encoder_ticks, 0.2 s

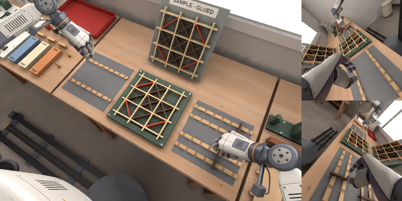R joints 99 72 -112 96 133 -60 -76, 483 -314 58, 0 8 -100, 11 99 8, 6, tips 15 32 125, 15 62 126, 7 44 74, -10 40 66, -21 39 60. L joints 91 62 -87 76 125 -84 -75, 550 349 138, 0 0 -100, -2 100 0, 17, tips 15 -31 124, 24 -62 125, 6 -62 125, -10 -40 66, -21 -39 59. Torso joints 650. Camera 262 -196 740, 36 27 -89, 52 -85 -5
3170,2864,776,3142,3562,1363,1185,6,15,32,125,15,62,126,7,44,74,-10,40,66,-21,39,60,3081,2749,1060,2913,3474,1094,1191,17,15,-31,124,24,-62,125,6,-62,125,-10,-40,66,-21,-39,59,650

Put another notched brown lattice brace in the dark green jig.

3154,2862,775,3129,3565,1364,1165,5,14,32,125,16,62,126,7,44,74,-10,40,66,-21,39,60,3081,2748,1060,2913,3475,1093,1191,16,15,-31,124,24,-63,125,6,-62,125,-10,-40,66,-21,-39,59,650
